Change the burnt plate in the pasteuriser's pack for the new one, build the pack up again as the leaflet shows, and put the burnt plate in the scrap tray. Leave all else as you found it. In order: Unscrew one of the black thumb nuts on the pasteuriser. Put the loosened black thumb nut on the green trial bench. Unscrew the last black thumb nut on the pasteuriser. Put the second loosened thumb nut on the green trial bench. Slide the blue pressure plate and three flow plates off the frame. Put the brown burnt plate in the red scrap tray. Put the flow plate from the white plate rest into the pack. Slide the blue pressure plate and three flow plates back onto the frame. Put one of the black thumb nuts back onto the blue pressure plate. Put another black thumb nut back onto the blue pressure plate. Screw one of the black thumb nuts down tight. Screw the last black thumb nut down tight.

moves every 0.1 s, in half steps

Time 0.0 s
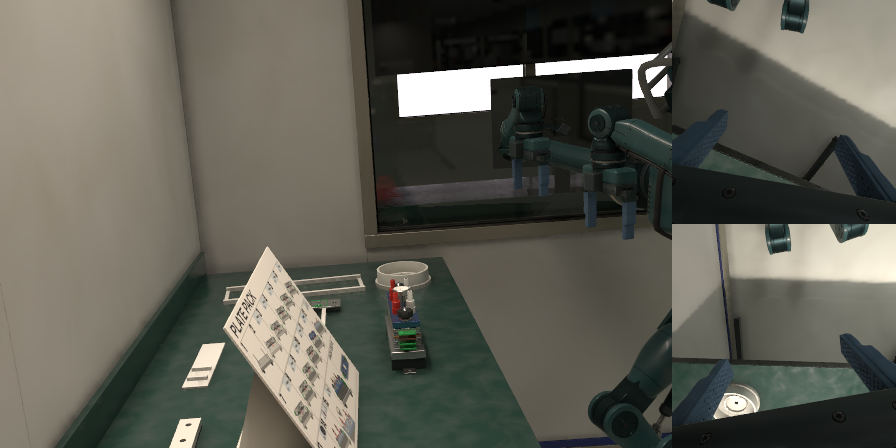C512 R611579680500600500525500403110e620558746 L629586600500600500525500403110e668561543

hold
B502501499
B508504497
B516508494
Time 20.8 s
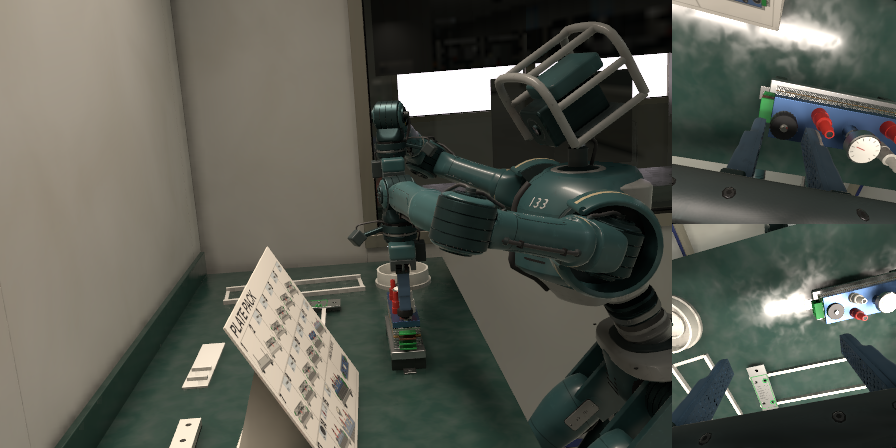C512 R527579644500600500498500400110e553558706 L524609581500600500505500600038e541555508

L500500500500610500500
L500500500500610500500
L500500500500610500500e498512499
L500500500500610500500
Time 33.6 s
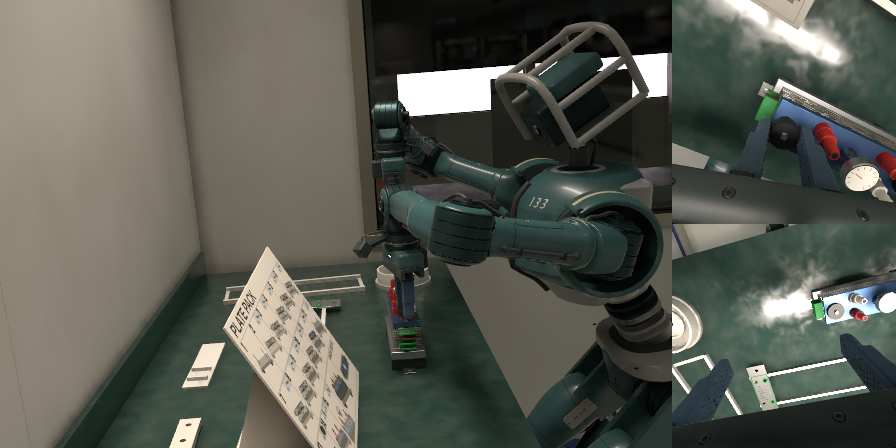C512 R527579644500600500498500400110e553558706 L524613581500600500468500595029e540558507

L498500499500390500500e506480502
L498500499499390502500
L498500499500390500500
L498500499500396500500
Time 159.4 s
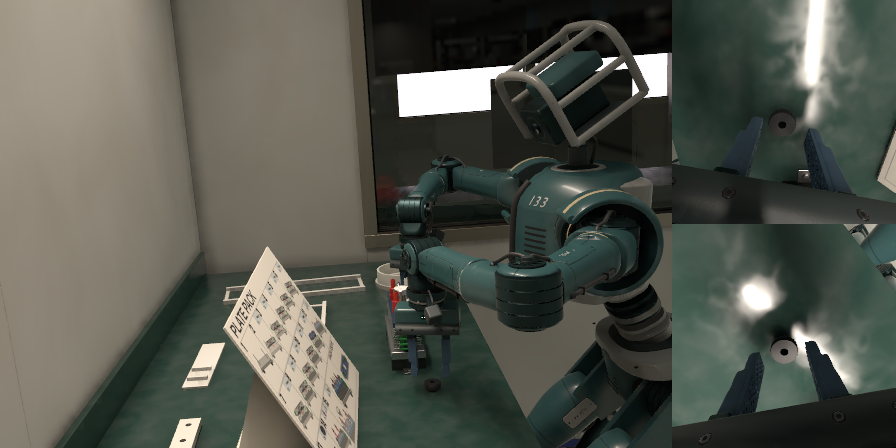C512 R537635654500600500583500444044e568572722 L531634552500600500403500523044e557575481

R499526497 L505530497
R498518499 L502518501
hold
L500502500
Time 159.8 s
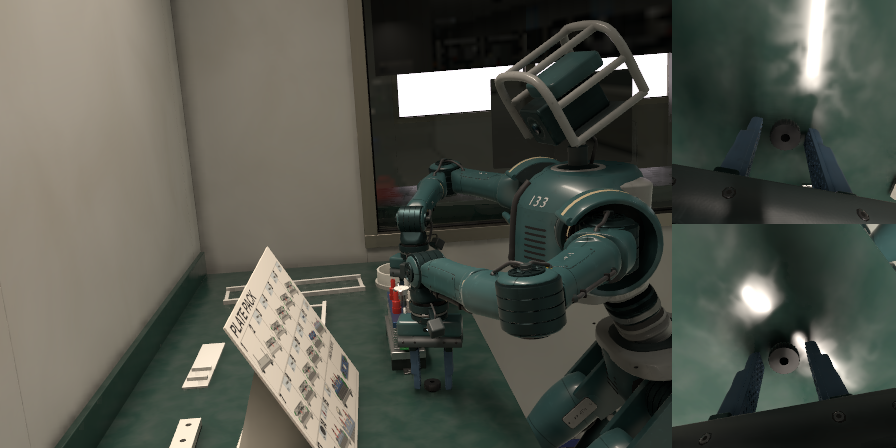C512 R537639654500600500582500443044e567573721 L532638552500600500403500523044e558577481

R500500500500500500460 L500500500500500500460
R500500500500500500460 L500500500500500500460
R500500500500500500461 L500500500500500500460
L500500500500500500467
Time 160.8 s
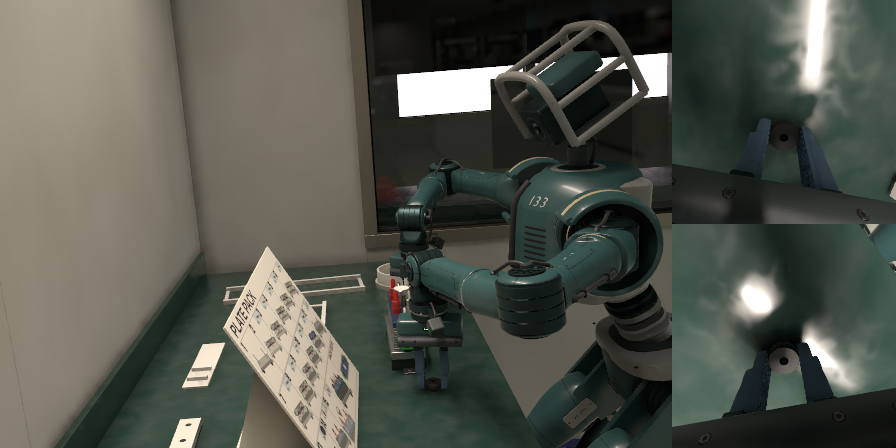C512 R537637654500600500583500443029e568573721 L532637552500600500403500523029e558577481

R501450498500498500500 L499448504
R499446497500494500500 L498442508
R497444495500494500500 L496440507
R497442495500494500500 L494440506
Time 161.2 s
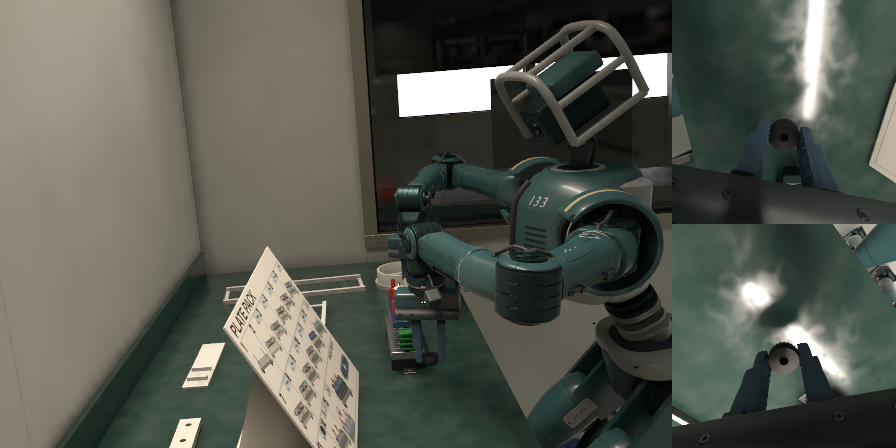C512 R536627653500600500584500446029e568569721 L531626553500600500403500523029e557572482

R499442496500494500500e499472496 L494442506
R499442496500494500500 L497444510
R494454492500494500500 L495454522500498500500
R492468487 L493464534500494500500
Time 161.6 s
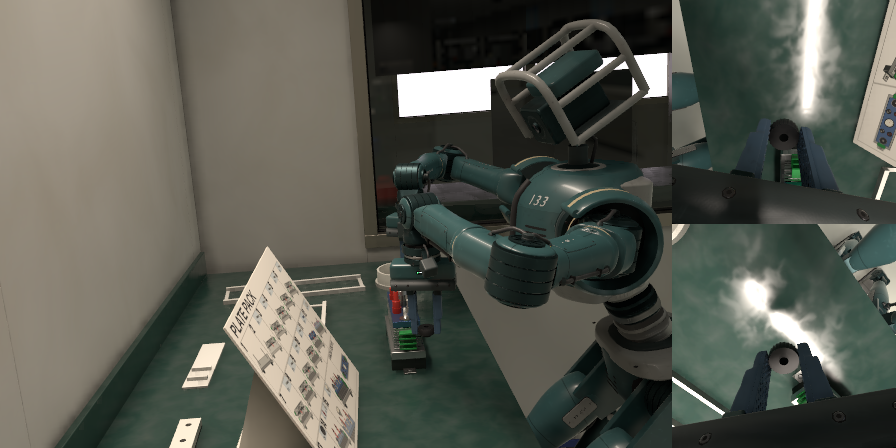C512 R536614652500600500587500450029e567563720 L530612556500600500402500522029e554567485

R490472486501498498500 L490468543500494500500e469472536
R492472485500496500500 L490470545500494500500
R492472485 L488468544500494500500
R492476487500498500500 L485468539500494500500
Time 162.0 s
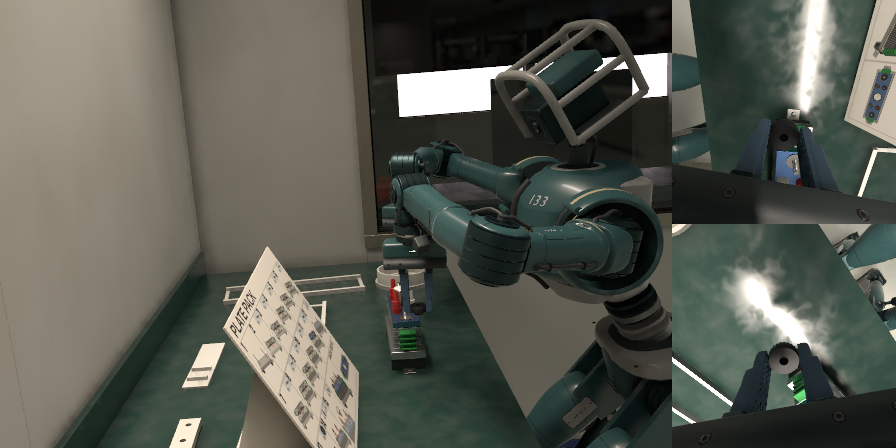C512 R534607648500600500588500452029e564560717 L528605565500600500402500517029e548561493

R494486492 L486478537
L488488538500498500500
L490496539502496501500
L492498539
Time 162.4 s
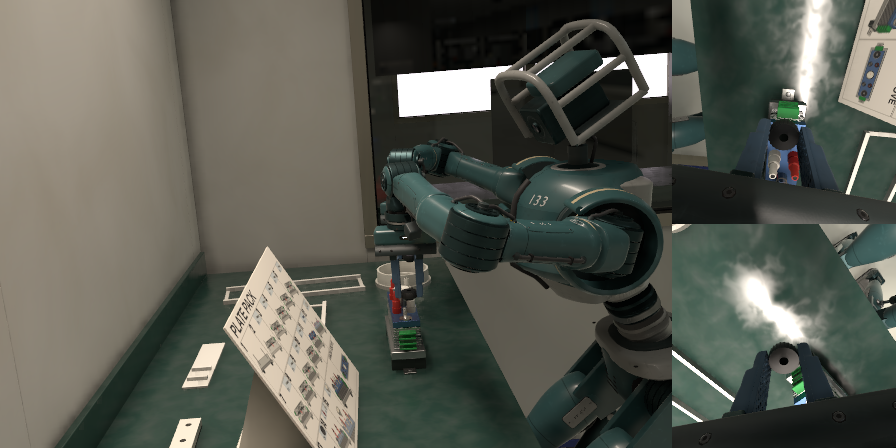C512 R533606647500600500588500452029e563559716 L525602574500600500401500514029e543559501

R500500500 L492498537499498502500
L491498535499496502500
L493498521
hold
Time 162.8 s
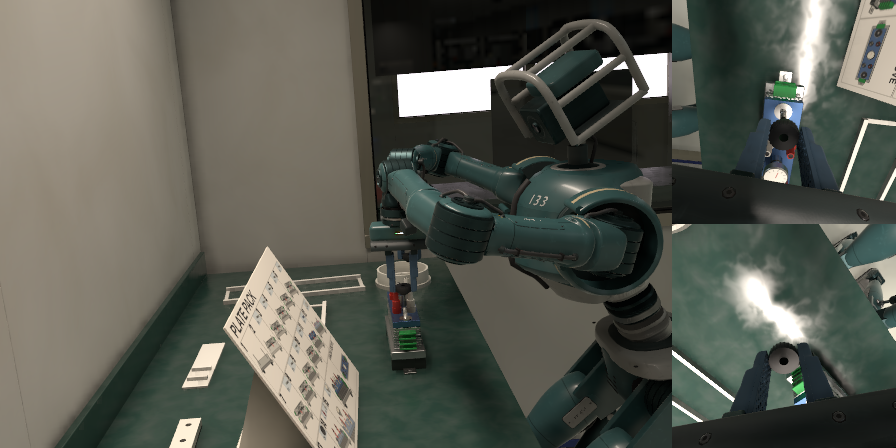C512 R533606647500600500588500452029e563559716 L523602581500600500401500512029e539557508

L500500500
hold
hold
L502510501
L502522501
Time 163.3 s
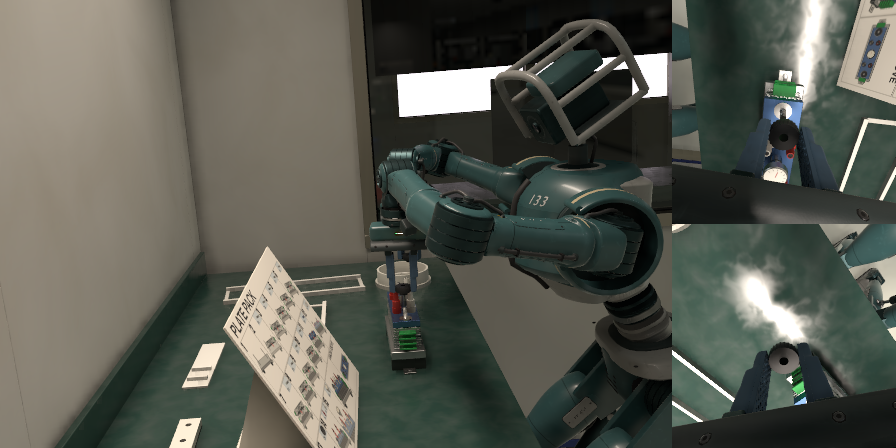C512 R533606647500600500588500452029e563559716 L523602581499600500401499512029e539558508

L502526501
L500522500
L500518500
L501512503
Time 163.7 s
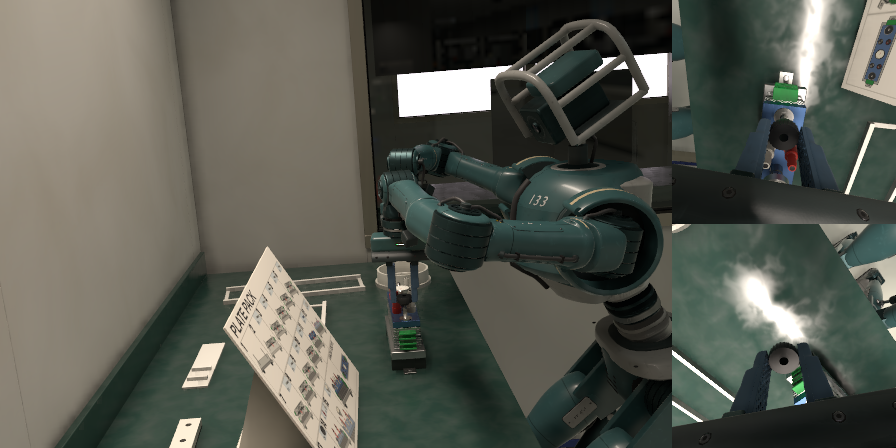C512 R533606647500600500588500452029e563559716 L524607581500600500401500512029e539560507

L501506503
L500502500
hold
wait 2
L500502500
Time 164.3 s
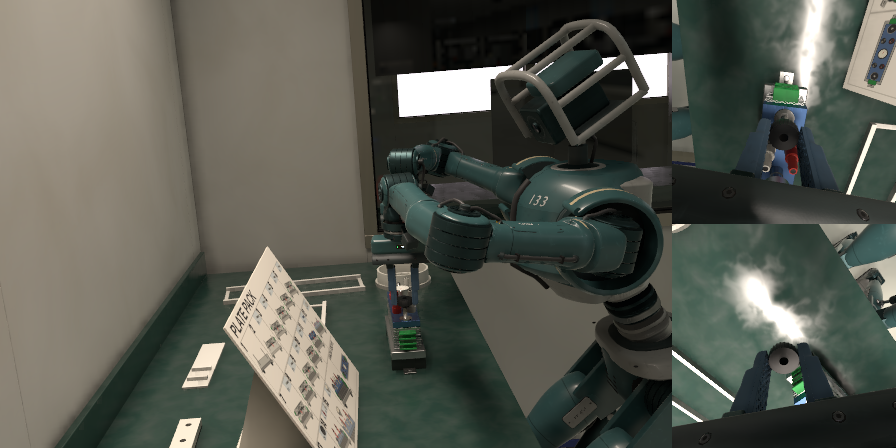C512 R533606647500600500588500452029e563559716 L524608581499600500401499512029e539561507

L500504500
L501508498
L501512498
L501516498
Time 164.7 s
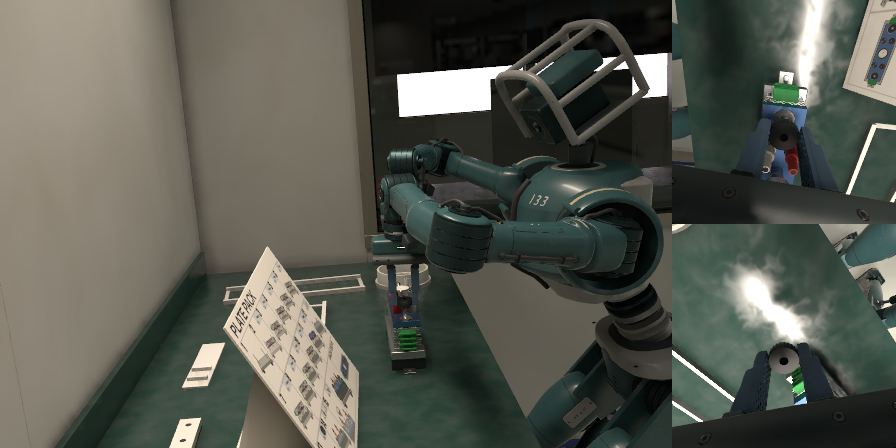C512 R533605647500600500588500452029e563559716 L524609581499600500401499512029e539561507

L502518501
L502518501
hold
hold
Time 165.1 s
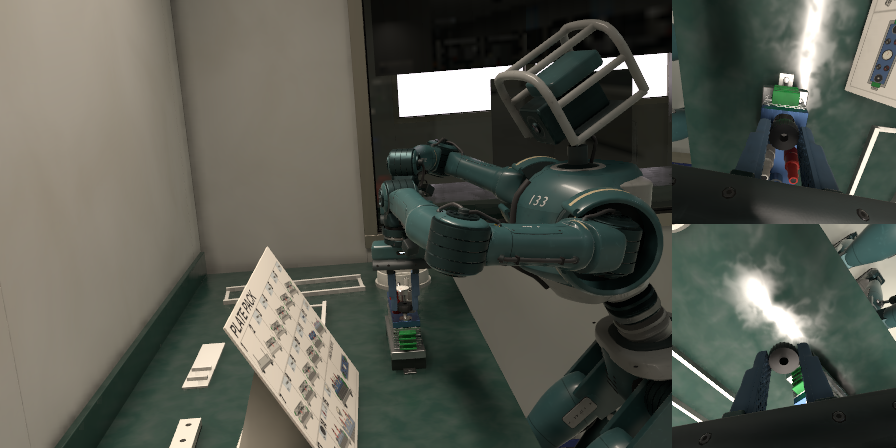C512 R533606647500600500588500452029e563559716 L524611581499600500401499512029e538562507

hold
L502504501
L502506501
L502508501
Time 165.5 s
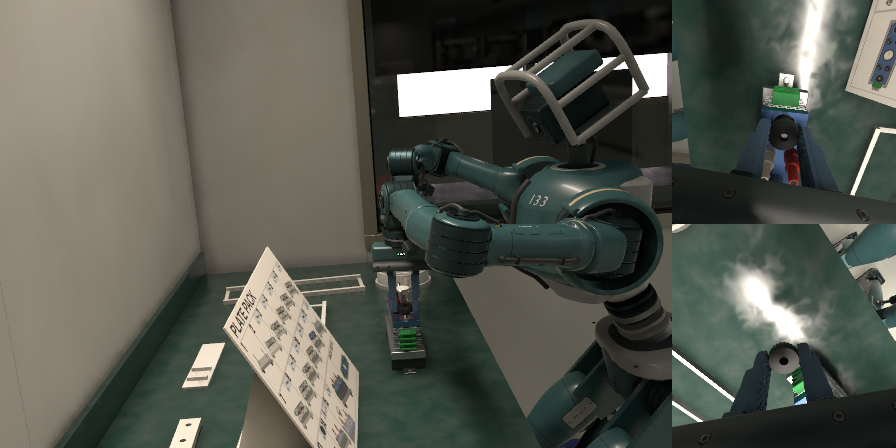C512 R533606647500600500588500452029e563559716 L524612581499600500401499512029e538562507

L502510501
L502510501
L503508503
hold
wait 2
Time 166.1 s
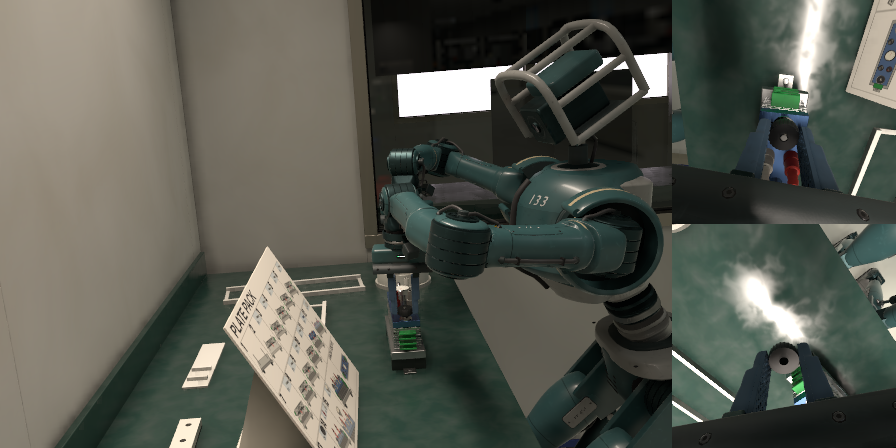C512 R533606647500600500588500452029e563559716 L523613581499600500401499512029e538563507

L502506501501516498500
L502506501501532498500
L502506501501540498500
L504506501501546498500
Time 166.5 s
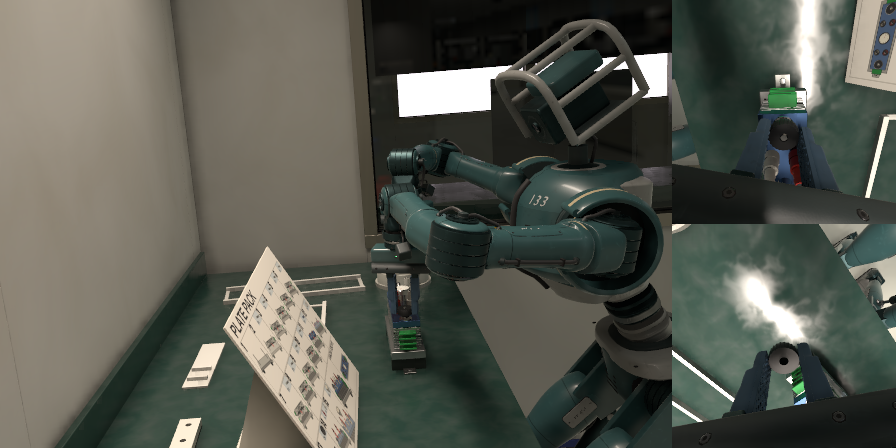C512 R533606647500600500588500452029e563559716 L523613581499600500404499527029e538564507

L502506501501548498500
L502506501501550498500
L502506501499570497500
L502506501499592497500
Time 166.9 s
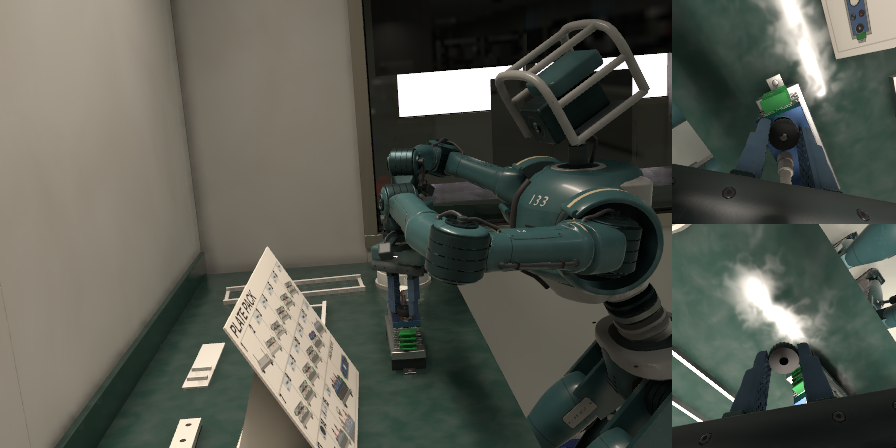C512 R533606647500600500588500452029e563559716 L523613581499600500421499561029e538565507

L502506501501602498500
L503506499498604499500
L503506499498604499500
L503506499498604499500e500506500
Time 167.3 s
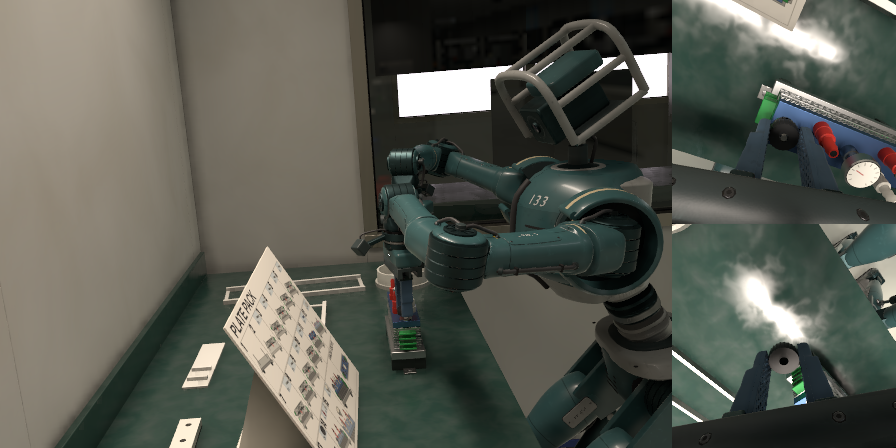C512 R533606647500600500588500452029e563559716 L524613581499600500485499599029e538568507

L503506499498602499500
L503506499498604499500
L503506499498604499500
L503506499498604499500
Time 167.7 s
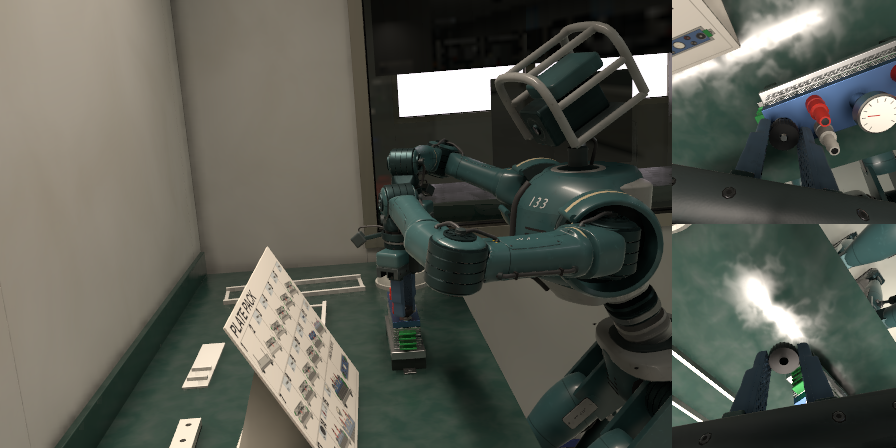C512 R533605647500600500588500452029e563560716 L524613581500600501565500576028e537569507

R500500500 L503504499498604499500
L503504499498602499500
L503504499497604501500e497504501
L503504499497606501500
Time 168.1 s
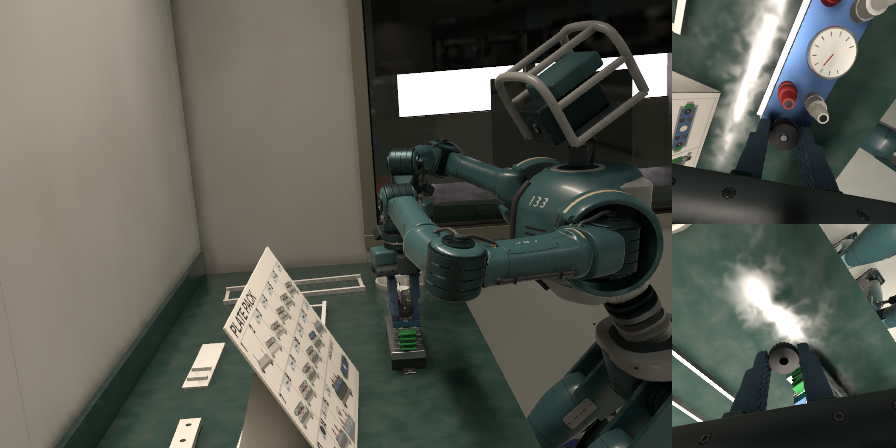C512 R533605647500600500588500452029e563559716 L524613581500600501600500507029e537571508

L503504499500604500500
L503504499500604500500
L503504499500602500500
L503504499500604500500
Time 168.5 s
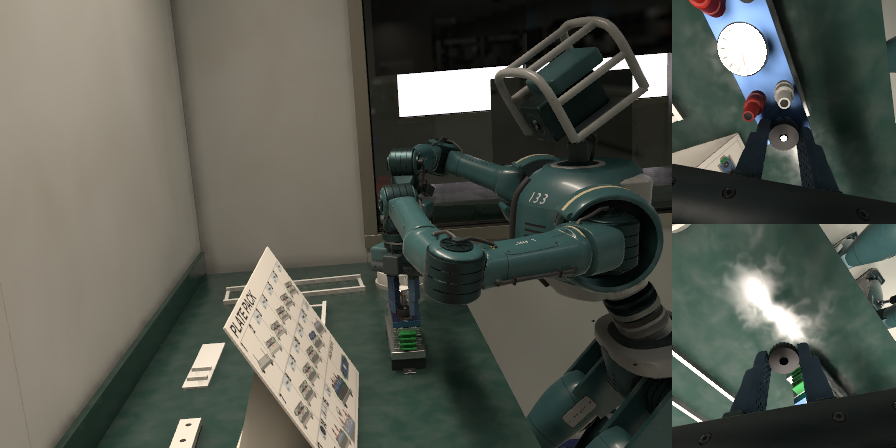C512 R533606647500600500588500452029e563559716 L524613581500600500576500435028e537573508

L501504498500604500500
L500504500500602500500
L500504500500602500500
L500504500500602500500e503488499
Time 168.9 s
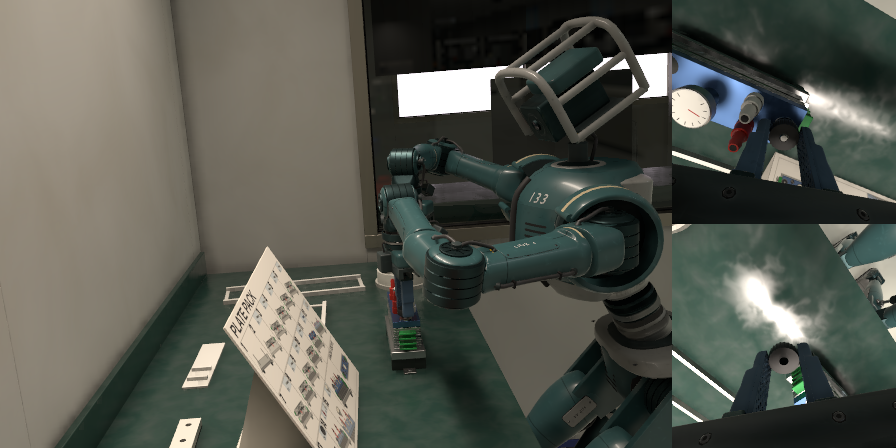C512 R533605647500600500588500452029e563559716 L524613580500600500509500400028e536574508

L502504501500604500500e504478495
L502502501500604500500
L502502501500604500500
L501502503500600500500
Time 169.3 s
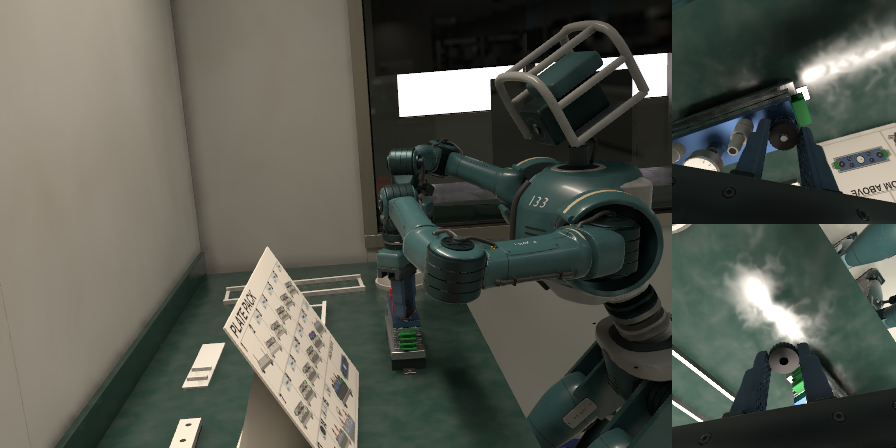C512 R533605647500600500588500452029e563560716 L524613580500600500436500423028e537572508

L499502502500576500500
L499502502500550500500
L499502502500524500500
hold
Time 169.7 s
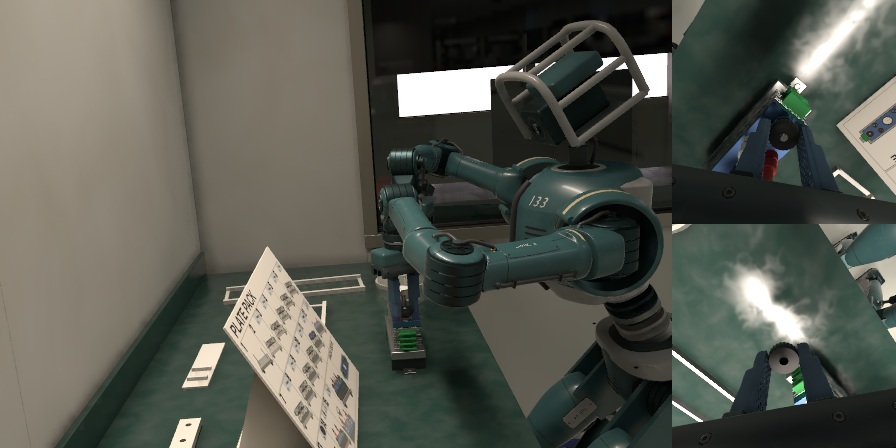C512 R533605647500600500588500452029e563560716 L524613580500600500411500454028e537574508

L501502503500502500500
hold
L501504503500500500514
L499504502500500500509
L500502500
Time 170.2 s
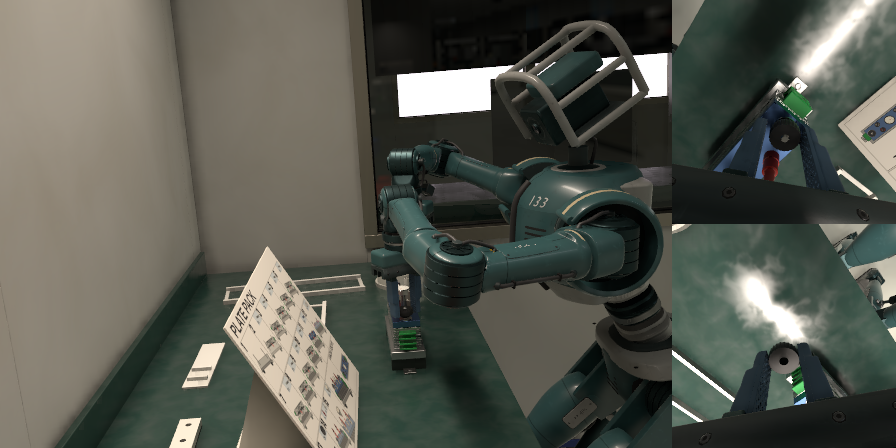C512 R533606647500600500588500452029e563560716 L524614581500600500411500455039e536574508

hold
L500496500500498500500
L500482500500486500500e500482500
L500470500500466500500
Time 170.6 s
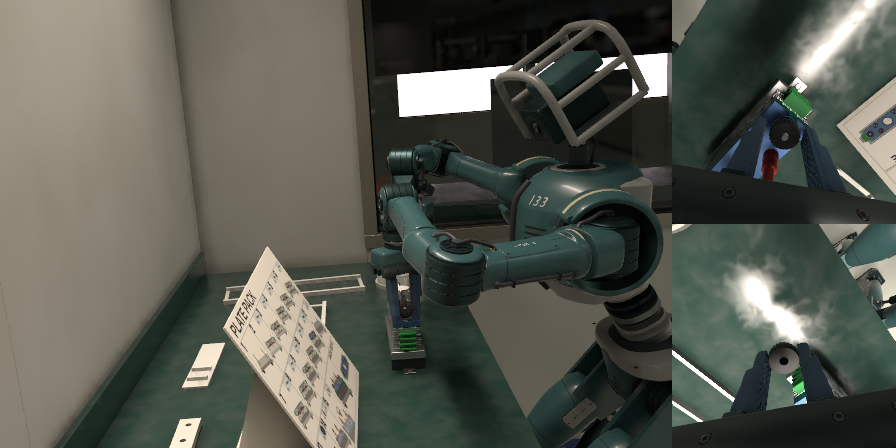C512 R533605647500600500588500452029e563559716 L524612581500600500413500451037e536572508

L501480503500434500500
L501496503500406500500
L500498500500392500500
L501498498500392500500
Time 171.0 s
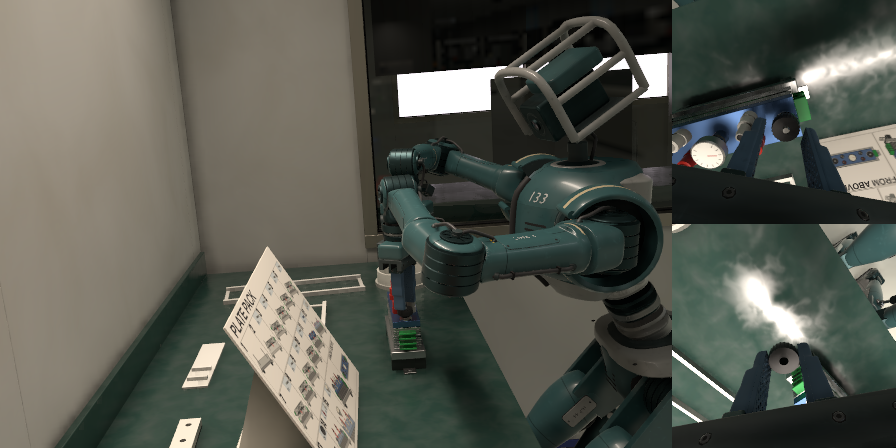C512 R533606647500600500588500452029e563558716 L524609581500600500460500408037e537569508

L500500500500390500500e506484496
L500500500500392500500
L500498500500392500500
L500498500500390500500
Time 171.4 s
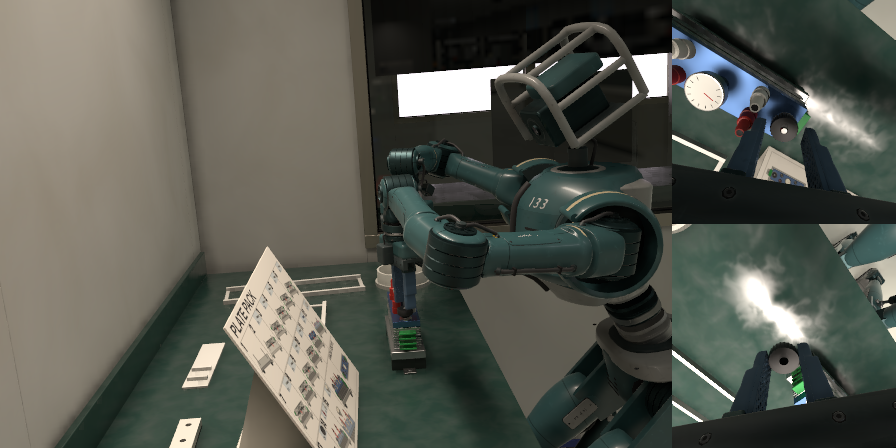C512 R533605647500600500588500452029e563560716 L524609581500600500541500409037e537567508

L498500499500392500500
L498500499500392500500
L500502500500392500500
L502502501500390500500e503482497
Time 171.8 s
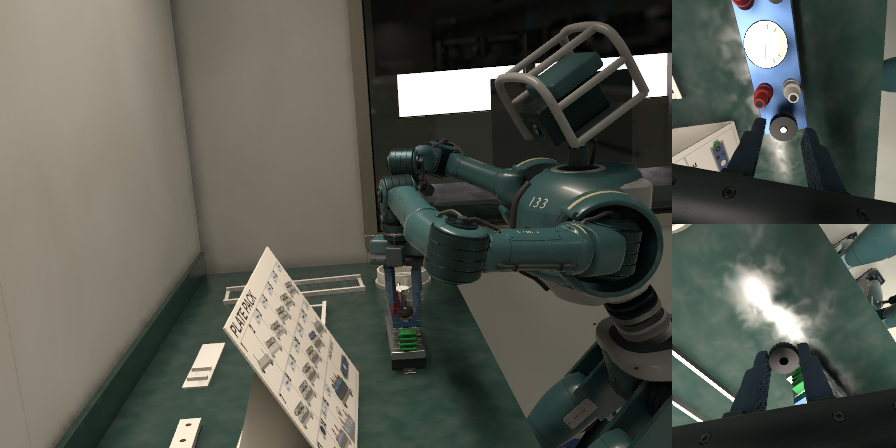C512 R533605647500600500588500452029e563560716 L524609581500600500591500459037e538565508

L503500499500392500500
L500500500499392502500
L500502500500390500500
L499500502500390500500
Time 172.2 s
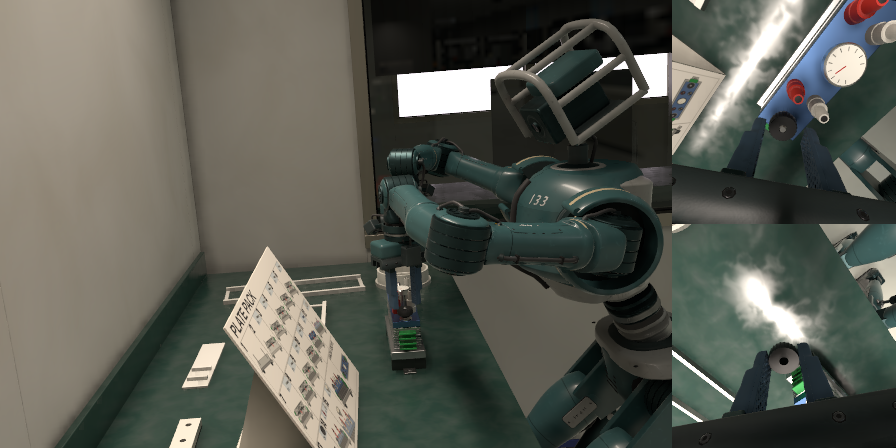C512 R533606647500600500588500452029e563559716 L524609581500600500587500549037e538561507

L500500500500392500500
L498500499500390500500e504480499
L498500499500390500500
L500500500500390500500
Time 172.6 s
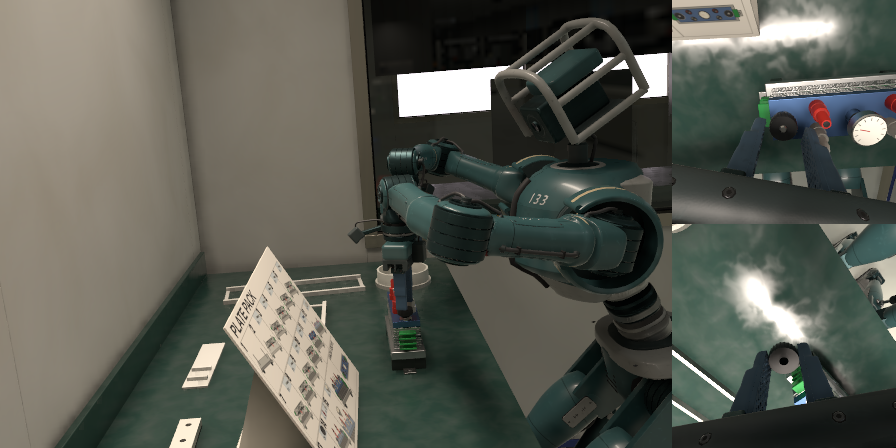C512 R533605647500600500588500452029e563559716 L524609581500600500521500598037e539558507

L500500500500392500500
L500500500500392500500
L502500501500392500500e508478502
L503500499500392500500
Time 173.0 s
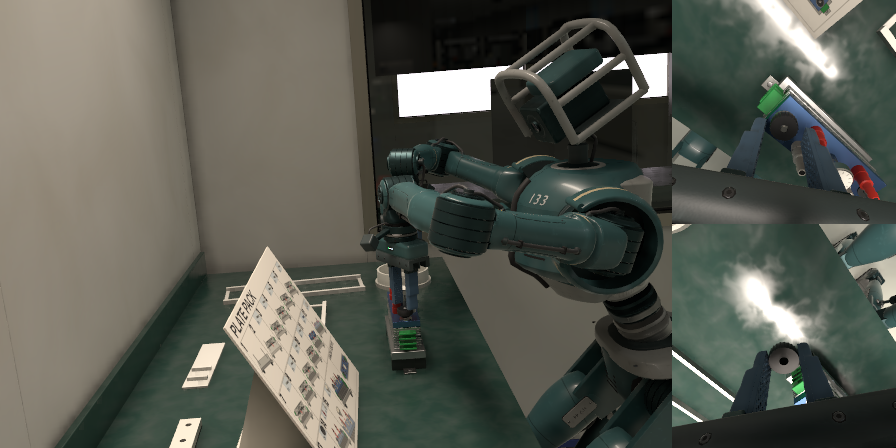C512 R533606647500600500588500452029e563559716 L524609581500600500442500582037e540554507

L501498498500392500500
L500502500500396500500
L502516501500422500500
L502528501500454500500
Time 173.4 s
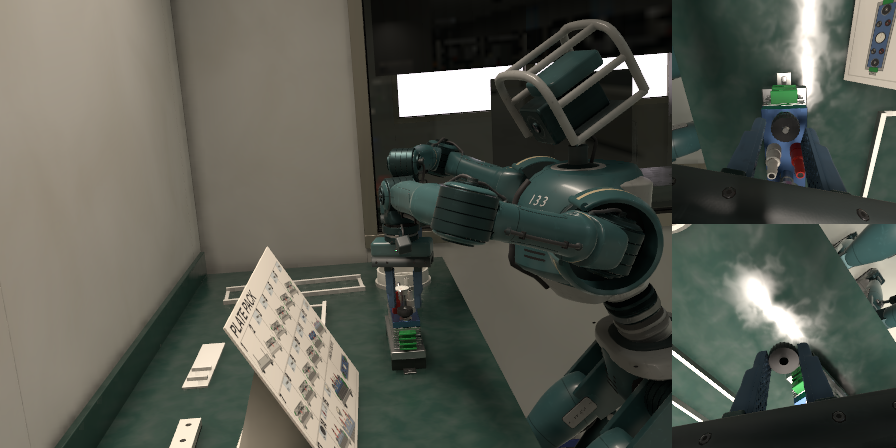C512 R533605647500600500588500452029e563559716 L524611581499600500403499522037e541551508

L501524498500478500500
L500510500
hold
hold
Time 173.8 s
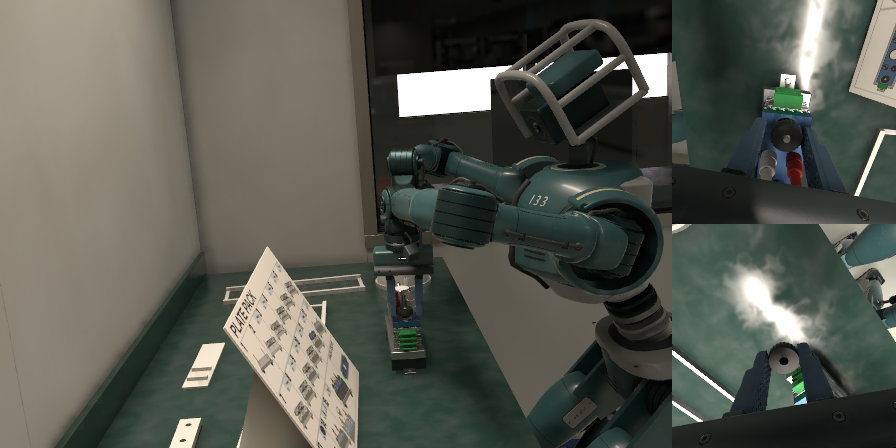C512 R533605647500600500588500452029e563559716 L524614581499600500401499513037e541552508

L498500499500500500462
hold
hold
hold
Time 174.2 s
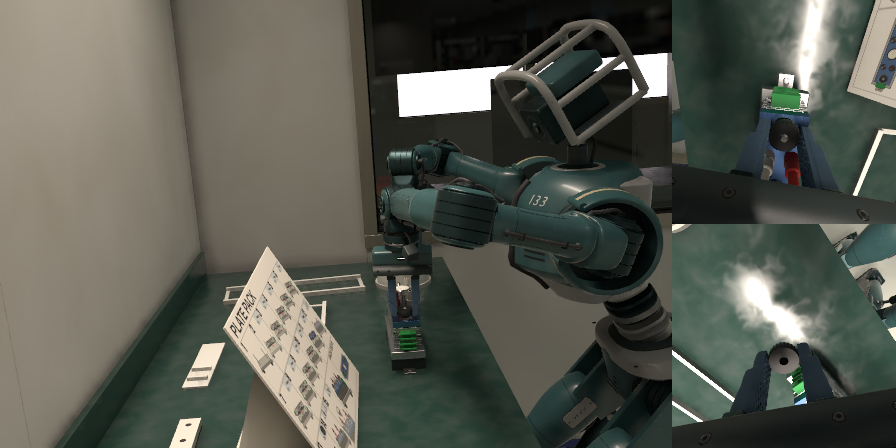C512 R533606647500600500588500452029e563559716 L523614581499600500401499512029e541552508

L504500499499502497500
L503502499499516497500
L502502501500536500500
L502502501500566500500
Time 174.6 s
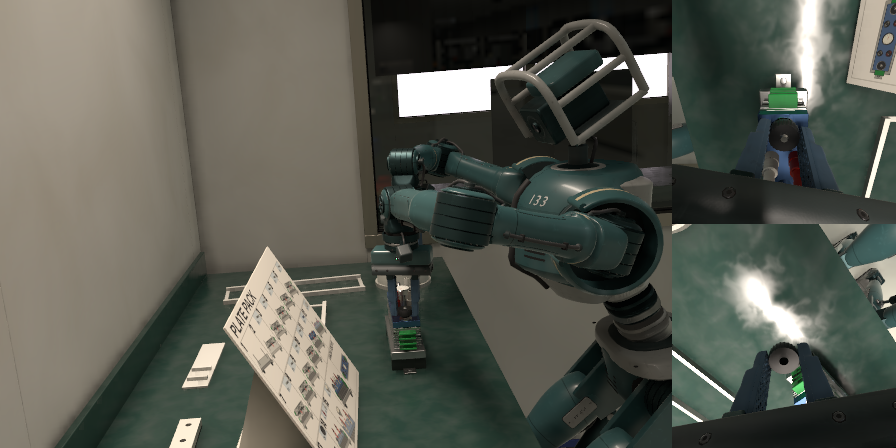C512 R533605647500600500588500452029e563559716 L523614581499600500403499525029e541553508

L502502501498594499500
L502502501498608499500e496512501
L502502501500612500500
L502502501498610499500
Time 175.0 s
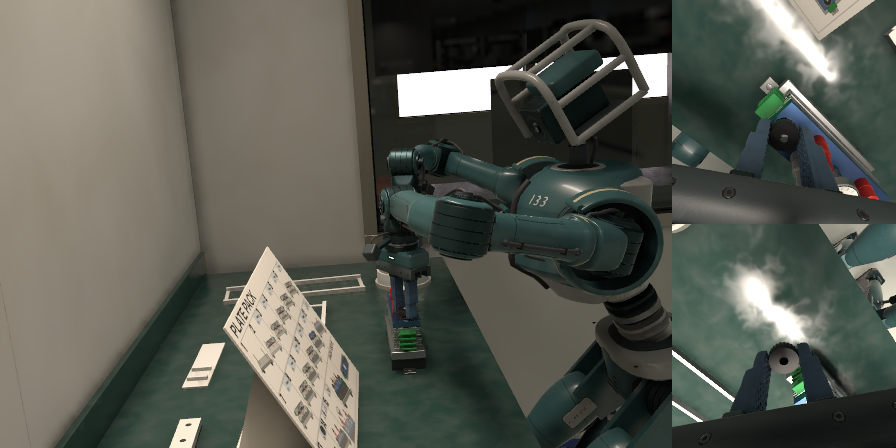C512 R533606647500600500588500452029e563559716 L524614581499600500448499585029e540556507

L502502501498610499500
L502502501498610499500
L502502501498610499500
L502500501498610499500e497508501
